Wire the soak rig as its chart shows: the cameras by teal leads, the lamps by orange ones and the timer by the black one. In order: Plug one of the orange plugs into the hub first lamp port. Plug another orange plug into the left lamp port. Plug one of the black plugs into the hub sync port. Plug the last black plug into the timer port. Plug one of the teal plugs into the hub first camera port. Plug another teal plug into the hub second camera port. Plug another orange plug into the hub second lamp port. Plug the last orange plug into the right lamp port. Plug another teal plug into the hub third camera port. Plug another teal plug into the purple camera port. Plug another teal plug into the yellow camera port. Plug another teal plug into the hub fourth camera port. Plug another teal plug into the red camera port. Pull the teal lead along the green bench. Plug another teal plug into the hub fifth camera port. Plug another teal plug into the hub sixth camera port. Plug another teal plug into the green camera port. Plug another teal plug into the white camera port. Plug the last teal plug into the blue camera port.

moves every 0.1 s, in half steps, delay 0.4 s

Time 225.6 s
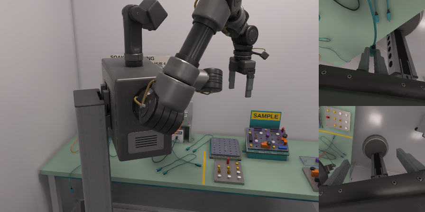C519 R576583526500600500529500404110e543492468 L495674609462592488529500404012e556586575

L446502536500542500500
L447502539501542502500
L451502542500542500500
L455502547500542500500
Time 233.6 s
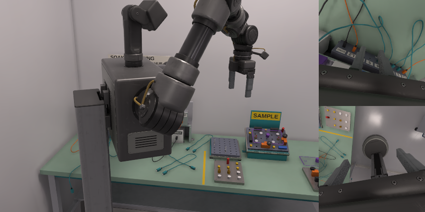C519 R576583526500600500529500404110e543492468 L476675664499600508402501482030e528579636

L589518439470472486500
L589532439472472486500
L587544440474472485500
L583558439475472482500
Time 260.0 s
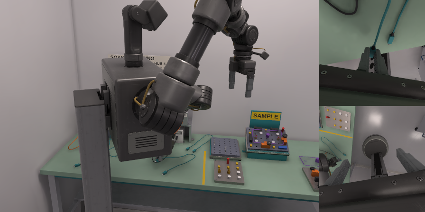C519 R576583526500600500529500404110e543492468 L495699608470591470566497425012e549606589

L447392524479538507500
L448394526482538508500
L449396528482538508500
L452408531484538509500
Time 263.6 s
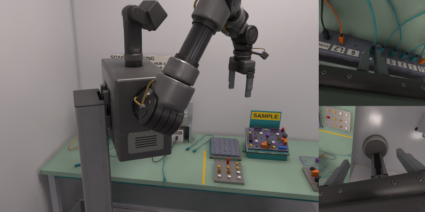C519 R576583526500600500529500404110e543492467 L461697687504592540401500510012e513617634

L501538517
L500524511
hold
hold
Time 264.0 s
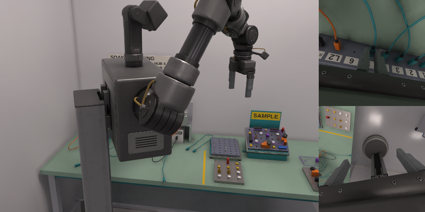C519 R576583526500600500529500404110e543492467 L462706691507592540401501515012e510622633

hold
hold
hold
L500500500500502500500
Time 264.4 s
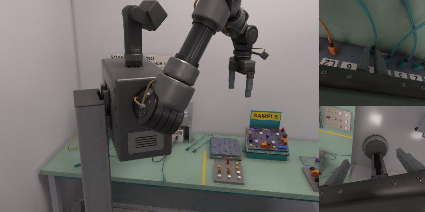C519 R576583526500600500529500404110e543492467 L462709692507591540401501515012e509623633

hold
hold
hold
hold
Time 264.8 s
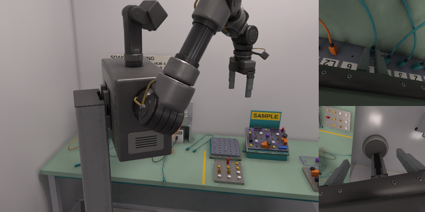C519 R576583526500600500529500404110e543492467 L462709692507591540401500516012e509623633

L500500506503500501500
L502500514
L502500516
L502498516
L502498514e496490510
L502498514
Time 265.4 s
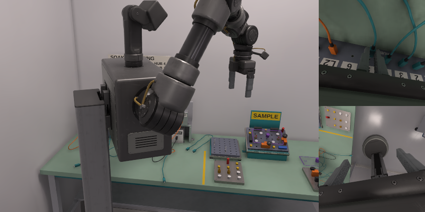C519 R576583526500600500529500404110e543492467 L462709693507591541401500516012e509623633

L502500516502500499500
L503500518
L502500521
L504500524
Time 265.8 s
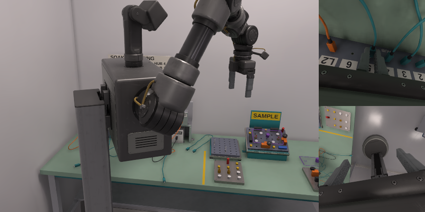C519 R576583526500600500529500404110e543492467 L462709696506591540401500516012e508622635

L503500523
hold
hold
L502500514
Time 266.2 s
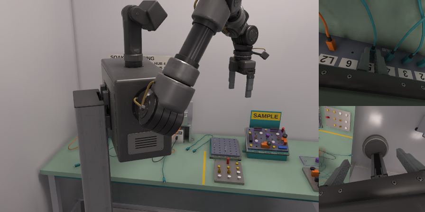C519 R576583525500600500529500404110e543492467 L463709697507591540401500516012e507622636

L500500504
L498500496502500499500
L500498494
L500498494
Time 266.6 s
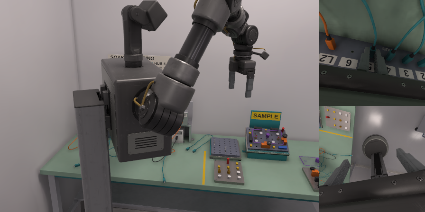C519 R576583525500600500529500404110e543492467 L463709697506592540401500516012e507622636

hold
hold
hold
L500498494500500500513
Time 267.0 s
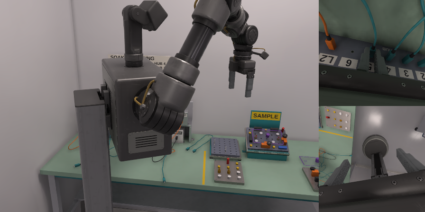C519 R576583527500600500529500404110e543492467 L463709697507591541401500516012e508622635

hold
hold
hold
L500490494
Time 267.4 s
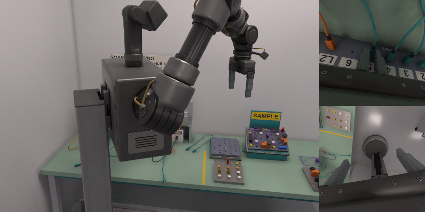C519 R576583526500600500529500404110e543492467 L463709697507591541401500516013e508622635

L498472484
L497456473500498500505
L499450466500492500500e527476497
L505448461500482500500
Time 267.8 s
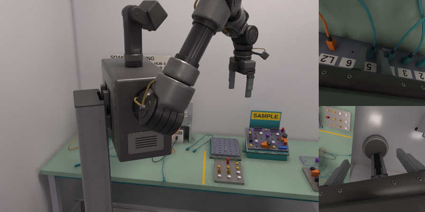C519 R576583526500600500529500404110e543492467 L462708696507591541401500516025e508622635

L511448459498470501500
L515450457498462501500
L515452459500460500500
L518454460500460500500
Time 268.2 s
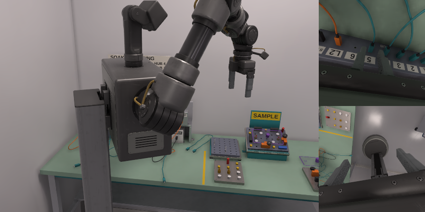C519 R576583526500600500529500404110e543492468 L462699690504591541401500510030e514618633

L516454461500460500500
L518454460498458501500
L517458463498458501500
L518464466500460500500e543456469
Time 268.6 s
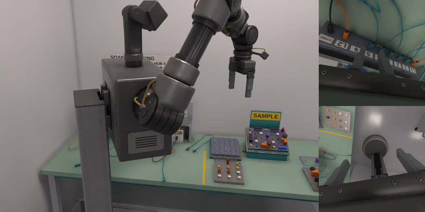C519 R576583526500600500529500404110e543492468 L465689682493591541401500484030e526609628

L520468470500460500500e539458469
L519472473500460500500
L520474476498458501500
L521478478500458500500
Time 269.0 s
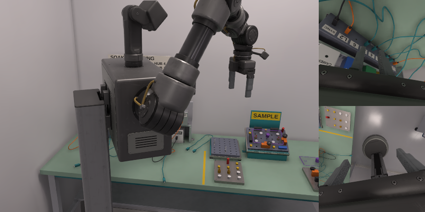C519 R576583526500600500529500404110e543492467 L469680674482591537410500456030e535601621

L523482482500460500500
L524486484500460500500
L525488487498460501500
L525490487498460501500
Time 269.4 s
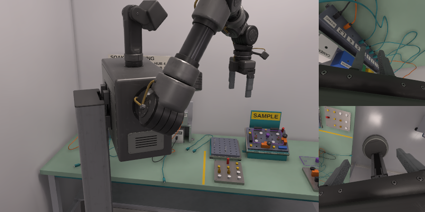C519 R576583526500600500529500404110e543492468 L473675669473591530426500432030e542594615

L526494489500460500500
L525496492500460500500
L526498494500460500500
L526500494500458500500
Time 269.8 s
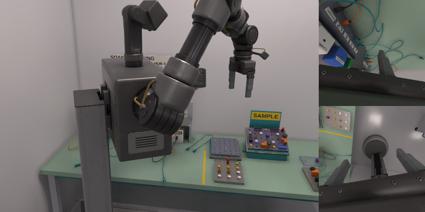C519 R576583526500600500529500404110e543492467 L478672666465591521448500415030e545589612

L527500493500458500500
L527500493500460500500e494470518
L526500494500460500500
L525500492500460500500
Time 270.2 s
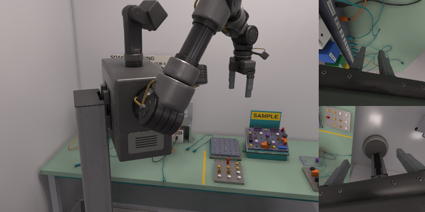C519 R576583526500600500529500404110e543492467 L483672665461591511474500404030e545585612

L525498492500460500500
L526500489499460498500
L524500490499458498500
L523500488500458500500
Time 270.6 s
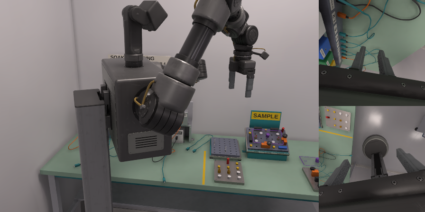C519 R576583526500600500529500404110e543492467 L488672663459591499502500400030e544580615

L523500488500460500500
L524500486500460500500
L522498484500460500500
L522498484500460500500
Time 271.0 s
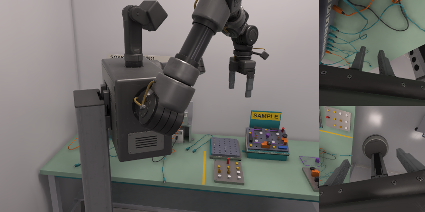C519 R576583526500600500529500404110e543492467 L493672661461591488531500405030e541575620

L521500483499460498500
L521500483499460498500
L521500483500460500500
L521500483500460500500
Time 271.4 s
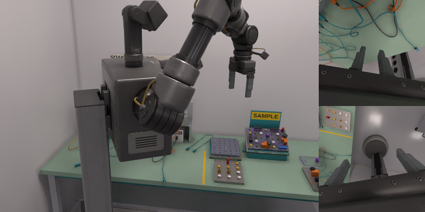C519 R576583526500600500529500404110e543492467 L498672658466591478556500417030e537571625

L523500482500458500500e472472527
L516498487500468500500e478478520
L508498494500484500500
L501500497
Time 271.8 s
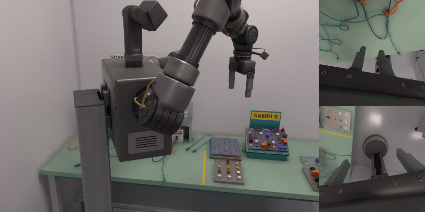C519 R576583526500600500529500404110e543492467 L502672655474591469577500436030e533567630

hold
hold
hold
hold
